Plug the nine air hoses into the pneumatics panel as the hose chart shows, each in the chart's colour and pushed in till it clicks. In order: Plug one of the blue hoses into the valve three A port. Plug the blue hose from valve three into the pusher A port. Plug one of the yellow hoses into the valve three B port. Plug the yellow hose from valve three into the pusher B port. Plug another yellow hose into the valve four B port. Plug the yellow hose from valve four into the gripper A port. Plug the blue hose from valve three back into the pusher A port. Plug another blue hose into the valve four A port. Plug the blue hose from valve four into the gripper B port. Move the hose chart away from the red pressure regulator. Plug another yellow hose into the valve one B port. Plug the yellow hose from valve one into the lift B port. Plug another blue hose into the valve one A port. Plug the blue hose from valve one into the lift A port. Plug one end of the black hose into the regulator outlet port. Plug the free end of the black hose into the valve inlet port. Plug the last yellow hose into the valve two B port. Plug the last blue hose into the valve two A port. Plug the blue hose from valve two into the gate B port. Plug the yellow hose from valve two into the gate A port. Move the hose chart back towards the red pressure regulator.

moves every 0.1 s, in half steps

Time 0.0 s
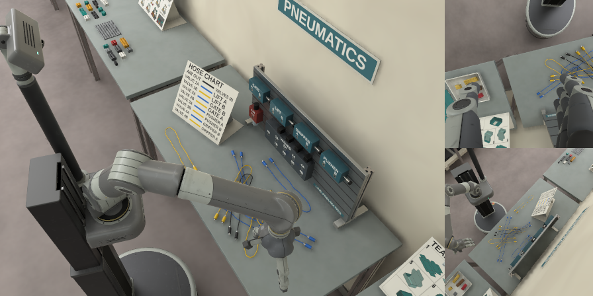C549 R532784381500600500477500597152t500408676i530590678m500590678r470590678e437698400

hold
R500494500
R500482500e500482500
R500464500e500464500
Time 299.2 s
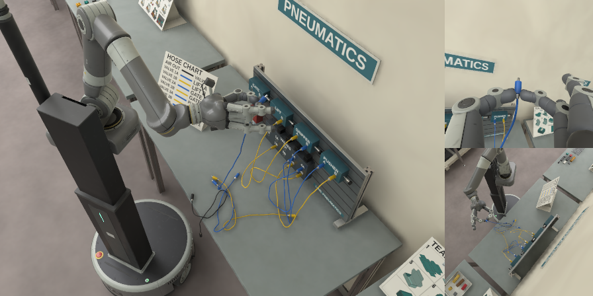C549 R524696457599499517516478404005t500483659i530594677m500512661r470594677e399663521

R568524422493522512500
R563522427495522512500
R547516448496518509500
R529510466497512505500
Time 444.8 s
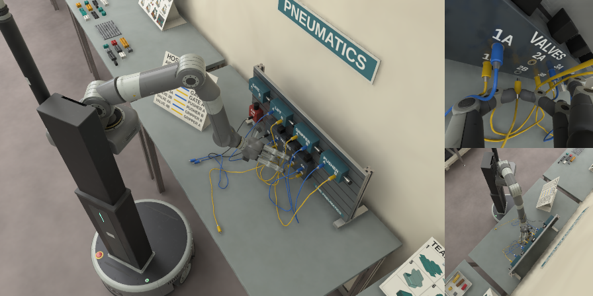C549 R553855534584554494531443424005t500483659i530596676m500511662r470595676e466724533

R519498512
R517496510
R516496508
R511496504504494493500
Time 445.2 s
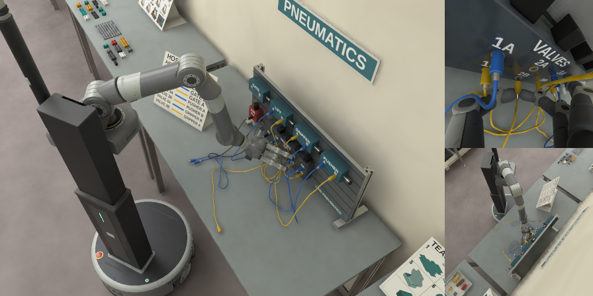C549 R556856536584554494531443424005t500483659i530595676m500511662r470595676e467725534

R509496502506486484500
R508496500509482479500
R506494501511480477500
R506496501513478476500
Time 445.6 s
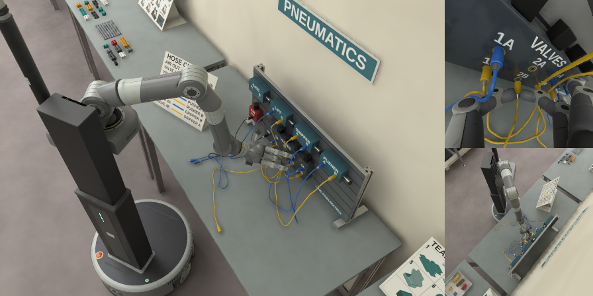C549 R556855535590542507533442425005t500483659i530595676m500511662r470595676e468731523

R508496500512478474500
R509496502512478474500
R509498504511478477500
R510498508508484482500
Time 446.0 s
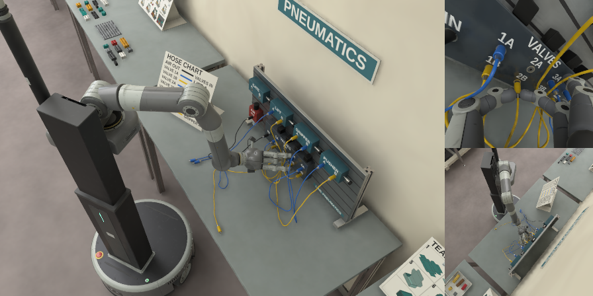C549 R557855535594525525535443426005t500483659i530595676m500512662r470595676e468742511

R511496512505490488500
R514494515
R518494516
R521496518501498498500
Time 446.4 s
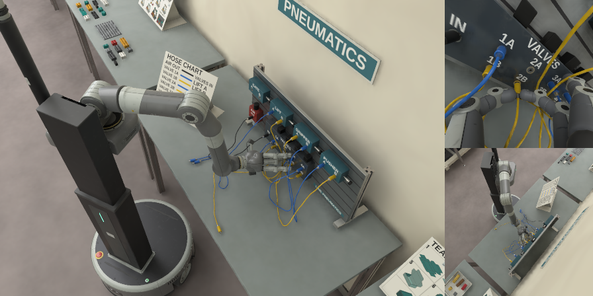C549 R557855536594520529535443426005t500483659i530595676m500512662r470595676e468746509

R521496518
R523494517
hold
hold
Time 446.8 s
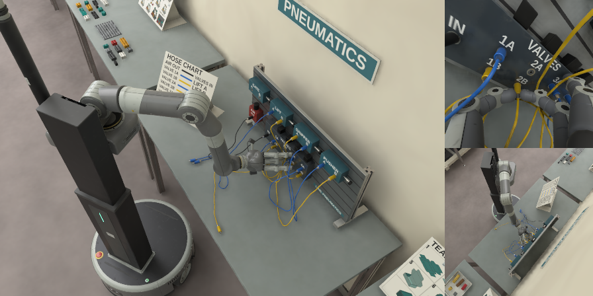C549 R558855536593520530536443426005t500483659i530595676m500512662r470595676e469746509

hold
hold
hold
hold
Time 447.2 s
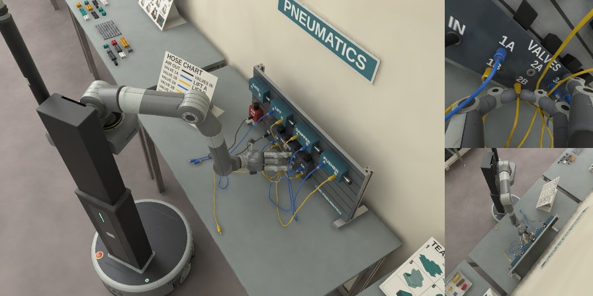C549 R558855536593520530535443426005t500483659i530595676m500512662r470595676e469746509

hold
R513498509t500522485i500501500m500465473r500501499
R510498508t500513491i500510495m500478483r500510495
R505498505t500497497i500523486m500501495r500523486
R497496503t500488500i500522486m500515498r500522486
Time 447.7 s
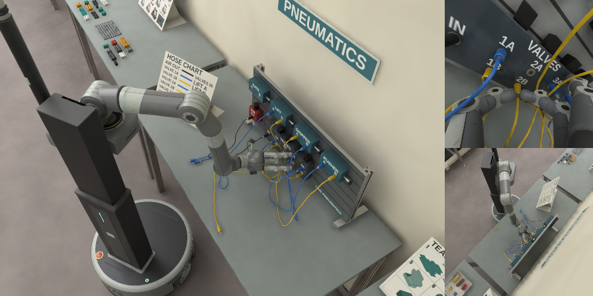C549 R558854537593519530535443426006t500483658i530604672m500512661r470604672e468746509

R479488499t500486501i500516489m500518499r500516489
R459480493t500488502i500512491r500511492
R441474483497504505500t500491501m500507501
R426474472496508509500t500495499m500501500r500505496
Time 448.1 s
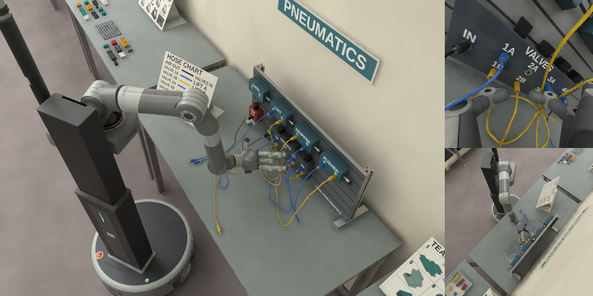C549 R550851535594521528535443426035t500470659i530623658m500528660r470623658e467739506

R412468459495512515500t500499499m500499500
R403466445497518523500t500501500
R403458437503522528500t500502500
R407450438509526531500t500506500m500496500
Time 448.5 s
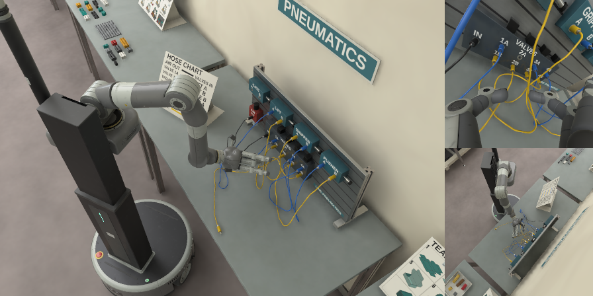C549 R529843523592536516534447422035t500469658i530625657m500528660r470625657e459720502

R413444445514534534500m500495500
R416444450516544533500
R425444460519552528500t500503500m500497500
R433446471523556525500t500498500m500499500
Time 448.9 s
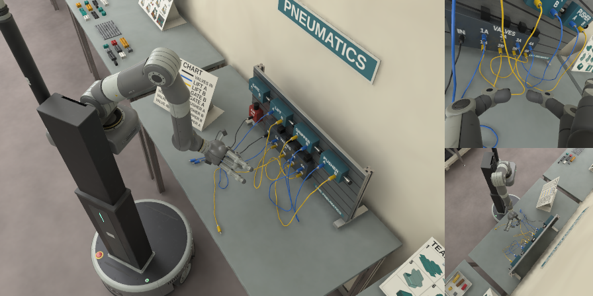C549 R511831512583556494517465408026t500474658i530625657m500523660r470625657e445694506

R441450477524554521500t500502498i500498501m500493497r500498501
R448456481521550518500t500501500i500499500m500499500r500500499
R464468486515536513500t500504498i500498501m500493497r500499501
R480480492510522508500t500501501i500502499m500503502r500504497
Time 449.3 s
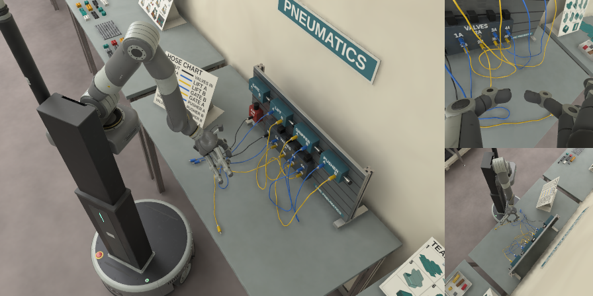C549 R499822508570568478487481403021t500475657i530623658m500519659r470620661e430679516

R490492494505512503500t500501501r500503497
Rr500504497
R500498500r500504497
R500498500
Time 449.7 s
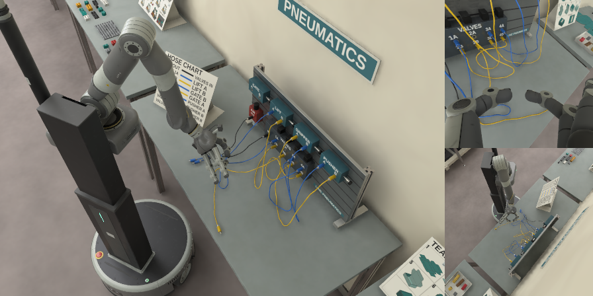C549 R498821507568569475482483403023t500476658i530625657m500522660r470623658e428677517

Rr500501499
hold
hold
Rr500502498
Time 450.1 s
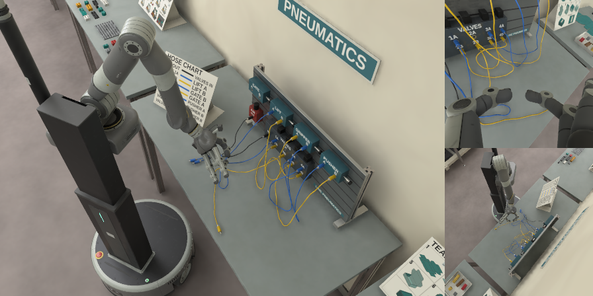C549 R498821507568569475482483403023t500476658i530625657m500522660r470623659e428677517

R498500500500502502500
R493498506500510502500
R486496511500518500500
R474496519500528500500
